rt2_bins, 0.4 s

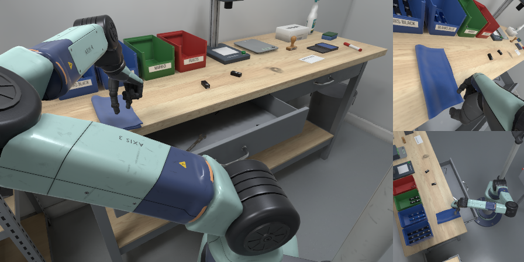R 409 -300 225, 6 21 -98, -14 -97 -22, 23, tips 15 20 124, 15 74 126, 6 44 74, -10 40 66, -21 39 60. Camera 52 280 596, 18 -80 -58, -97 -22 0

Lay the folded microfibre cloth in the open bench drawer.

0 135 129 121 104 130 221 194 128 128 128 128 128 128 128 128 128 128 128 128 128 128 128
